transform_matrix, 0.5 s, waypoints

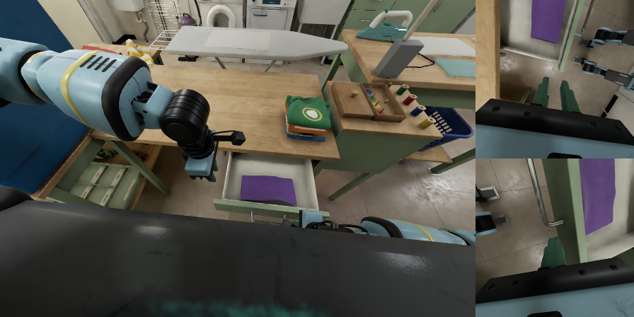R 293 -182 746, 36 10 -93, 93 0 36, 0. L 369 98 927, 0 -9 -100, -100 -1 0, 24. Base. Head 6 57. Camera 170 7 1327, 54 5 -84, 10 -100 0
right matrix: -0.036 0.931 0.363 0.293 0.995 -0.001 0.102 -0.182 0.095 0.365 -0.926 0.746; gripper: 0.000
left matrix: 0.006 -1.000 0.005 0.369 -0.996 -0.006 -0.085 0.098 0.085 -0.004 -0.996 0.927; gripper: 0.024
base: 0.000 0.000 0.000
head: 0.099 1.001

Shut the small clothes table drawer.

right matrix: -0.041 0.910 0.412 0.322 0.995 -0.001 0.102 -0.183 0.093 0.414 -0.906 0.743
